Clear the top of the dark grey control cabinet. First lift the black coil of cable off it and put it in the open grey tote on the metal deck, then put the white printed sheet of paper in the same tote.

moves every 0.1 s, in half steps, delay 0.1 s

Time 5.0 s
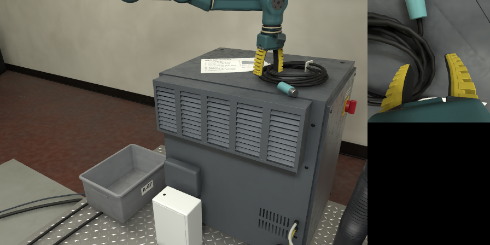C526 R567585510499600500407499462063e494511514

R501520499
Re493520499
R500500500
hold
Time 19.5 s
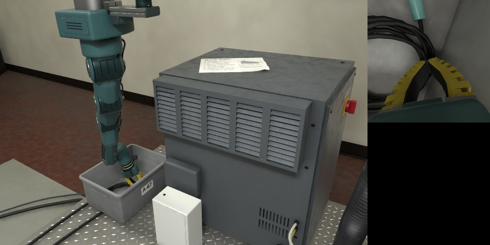C526 R426754579529596501596471498000e412636539

R499500501500500500540
R500502500500500500540
R500500500500500500533
hold
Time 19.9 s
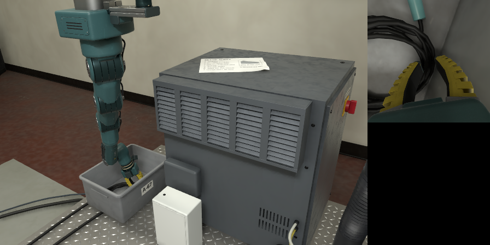C526 R426754580529596501596471498042e411636539

hold
hold
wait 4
R497500500
hold
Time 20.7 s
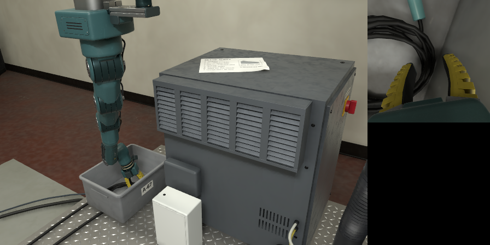C526 R426754579529596501596471498056e411636539

hold
hold
R501486501500500500484
R501470501
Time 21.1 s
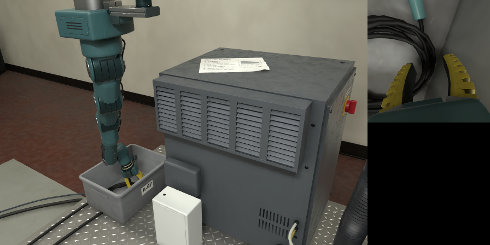C526 R425753580529596501596471498055e412636538

R503462497e524504446
R501462499e525512442
R499446499
R497418500
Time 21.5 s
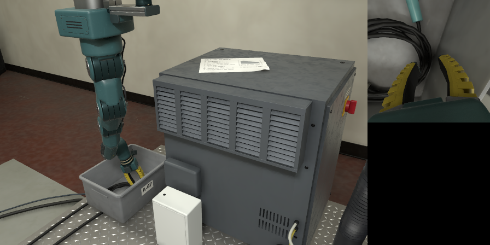C526 R425743580529596501596471498041e417636526

R499398499
R500394500499500501500
R501394514500502503500
R506394527504506504500
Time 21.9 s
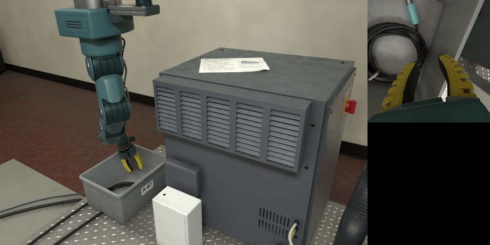C526 R425719581527596502596473497041e422631514

R512396535506510505500
R516398536507512507500
R517400544509512511500
R519406554512514513500
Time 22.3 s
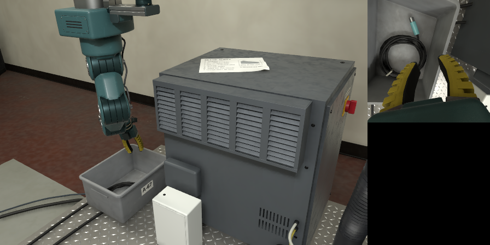C526 R428699587522597506597478489041e424627512

R520408561514516515500
R522406565514518515500
R523408564514518515500
R526412561514518515500
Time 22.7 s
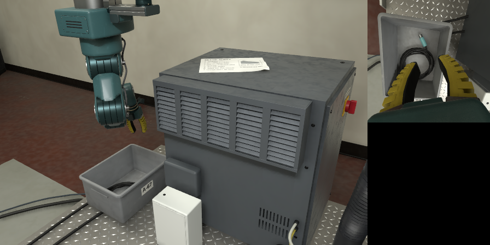C526 R433676603511598516596494474041e424621519

R529412555512518513500
R530410551509520511500
R534410546508520509500
R536408543506518508500
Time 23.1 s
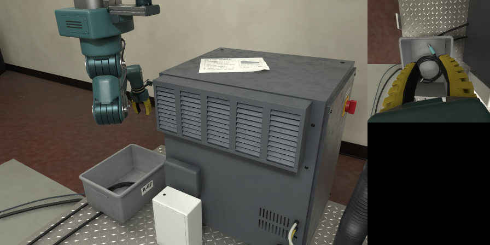C526 R440656614504597522591505460041e426615529

R540406536505518507500
R543404533505520507500
R546406530505520507500
R547408529503518505500
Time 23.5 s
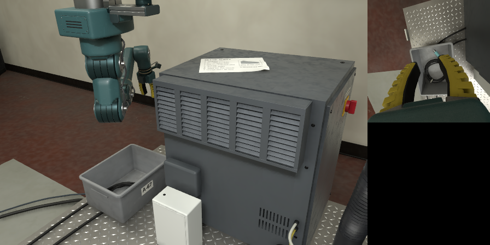C526 R449635622502597526584512447041e429606540

R545408527502518504500
R544406526500520503500
R547406523499520501500
R548408519499520501500
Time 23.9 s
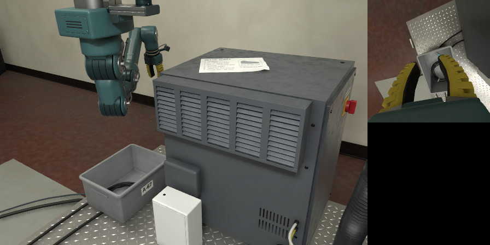C526 R458617627503597525576514437041e433597549

R552408514500520503500
R556408512501520501500
R561412509500520500500
R570416506499522501500
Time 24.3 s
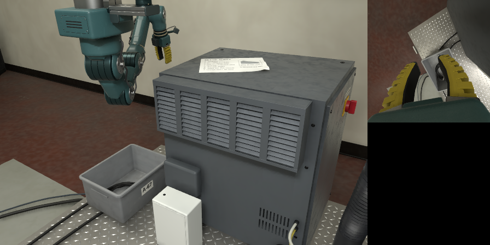C526 R472594630506597524563515424041e440578560

R579422501499522501500
R586430497499522499500
R593442486499524499500
R599452473499524499500
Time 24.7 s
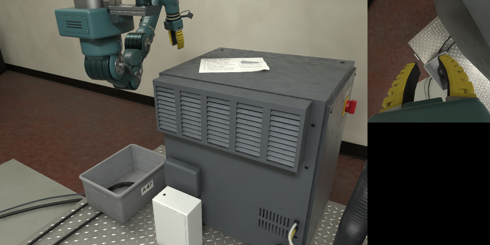C526 R491578629509597521549514414041e450561564

R603464463497522497500
R598478459497522497500
R594490455497522497500
R592500445496522496500
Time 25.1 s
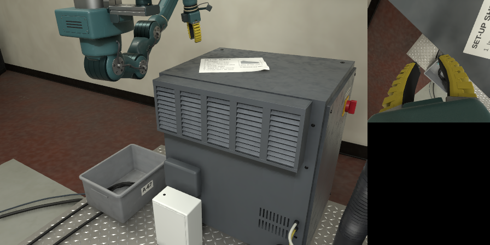C526 R513573620512598516533511406041e461552563

R590504438496520496500
R585504431497520497500e546510482
R581504427496520499500
R575510425494520497500
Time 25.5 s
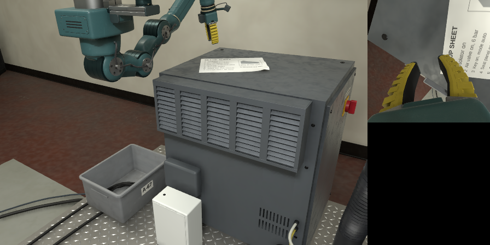C526 R530574607516598511520508402041e469552559

R571508421494520497500
R570504418494520500500
R570502415494520500500
R569504414494520497500
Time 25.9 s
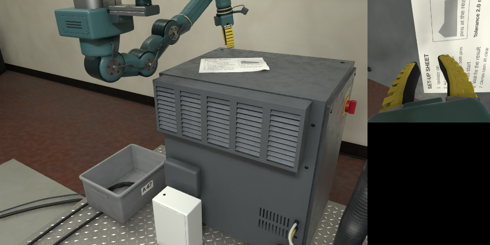C526 R548575587517598504503503400041e480551551

R558508417496518499500
R547506424494516500500
R532504443496512499500
R514502475
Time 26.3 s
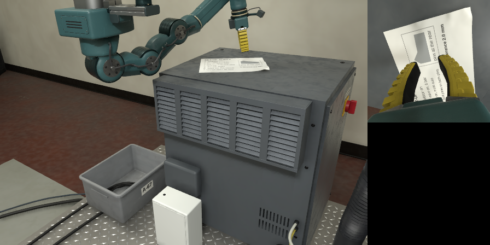C526 R558576571517599499492500400041e485550546

hold
hold
hold
R500528500499500504500
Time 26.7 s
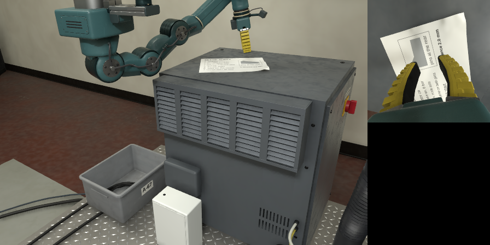C526 R559576570518598498490500400041e486551545

R500554497500500508500
R500560497500500508500
R499550499500500506500
R499538501502500504500
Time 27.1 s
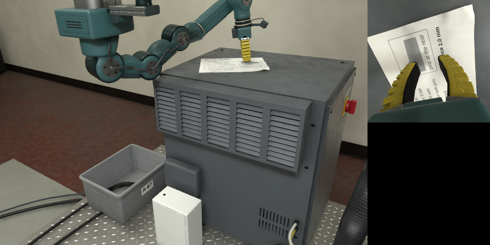C526 R559587569513599498491499400041e487556544

R499526501502500504500
R500514500
hold
hold
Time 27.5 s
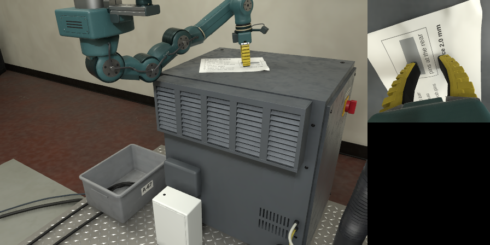C526 R559590570511599499490500400041e488559544

hold
R500512500500500500490
R500512500500500500490
R497512500499500501490
R497512500499500501490
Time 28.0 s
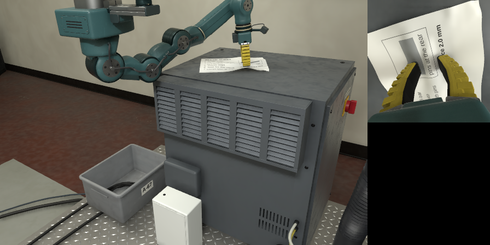C526 R559591570511599499490500400033e487559544

R497512500499500501490
R499510499500500500490
R499510499500500500490
R499510499499500501491
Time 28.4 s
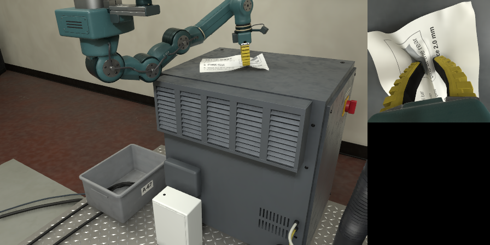C526 R559591570511599499490500400016e487560544

R500508500499500501492
R500508500500498500494
hold
hold
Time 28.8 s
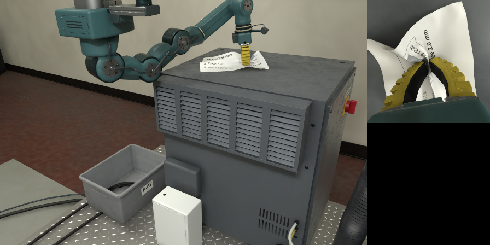C526 R559591570511599499491500400004e487560544

hold
hold
hold
hold
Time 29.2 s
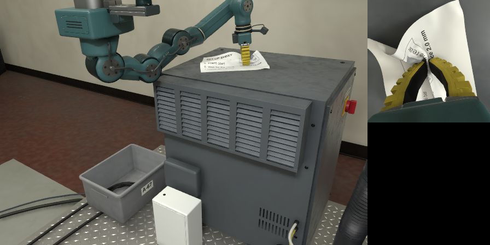C526 R559591570511599499491500400003e487560544

hold
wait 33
R499502499
R499484501499500499500
R499458501498500493500
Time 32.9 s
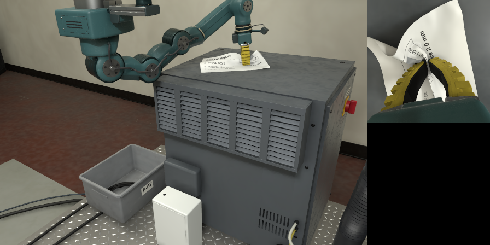C526 R559591570511599499491500400003e487559544

R500428503499500489500
R503414503499500486500
R503412503499500486500
R503424503498500487500
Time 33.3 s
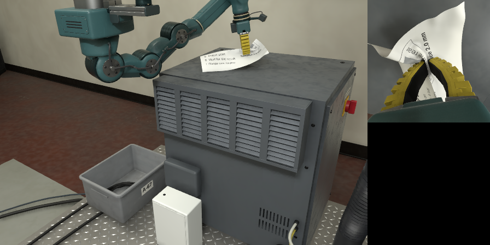C526 R559575570520598498491500400003e486549545

R501456501
R500486500
hold
hold
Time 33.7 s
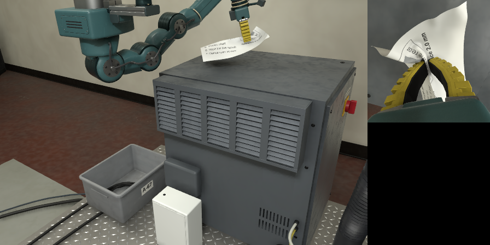C526 R559567570524597498491500400003e485545546

hold
hold
hold
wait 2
R483504528503496500500e498528517
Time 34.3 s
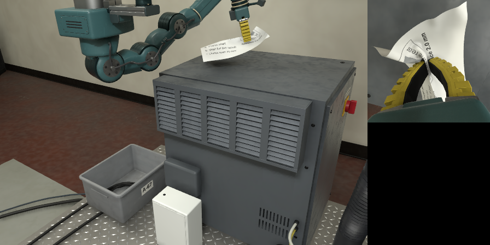C526 R559567570524597498491500400003e485545546

R466508556504492501500e489536528
R452510572504488501500e473520530
R445506580506486500500e466508529
R438506584506486503500e462506530
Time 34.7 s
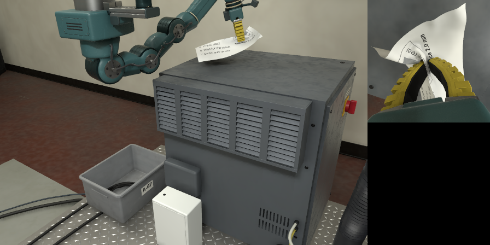C526 R553568581524597501497502400003e482550550

R431506586506486503500e462504530
R428504581506486503500e459504528
R423504574504486504500e460504523
R422506570504486504500e457506521
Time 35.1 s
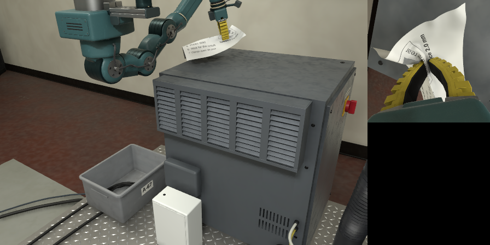C526 R536569601522597508509507401003e471551558

R419508570507486504500e456508519
R415506569506486505500e456506520
R412504566504486504500e456504519
R411502560504486504500e457504518
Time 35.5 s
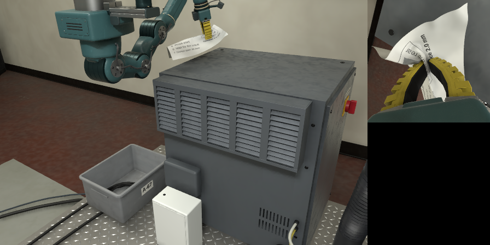C526 R517571617518597514519511402003e461553563

R411504555506486505500e458504514
R408508549505486507500e457508510
R405514544503484505500e455514508
R401522535503484505500e453522501
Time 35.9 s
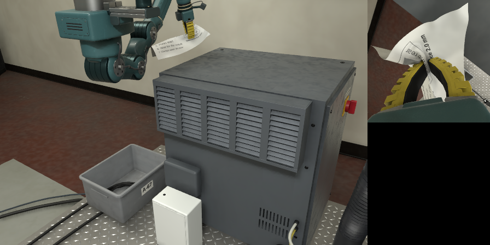C526 R496572628513597519529515406003e451555565

R402530525503484505500e453530496
R405536517502484504500e454538491
R406544512502484504500e455544487
R412552502502484504500e459552480
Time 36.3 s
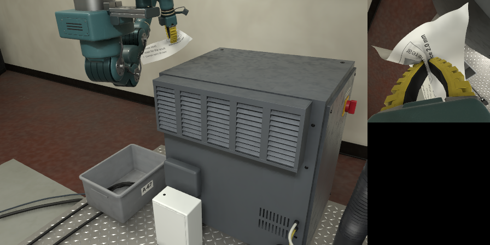C526 R475579634508597523540518410003e440564564

R420558490502484504500e463560472
R428570481501484501500e467566465
R435580477501484501500
R440586471499486501500
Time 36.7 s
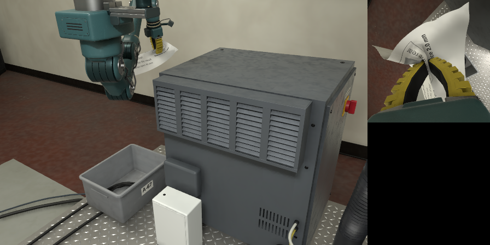C526 R457593631504597525551520416003e432578556

R446590465499486501500
R451590462500486500500e480588453
R454590459500486500500e483598458
R455592457500486500500e484590451
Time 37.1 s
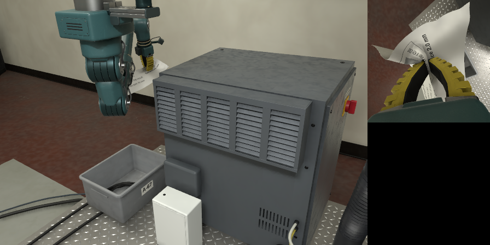C526 R446610625501597526558520421003e429592547

R456594456500486500500
R462596455499486501500
R466592457499486501500
R465586458500486500500
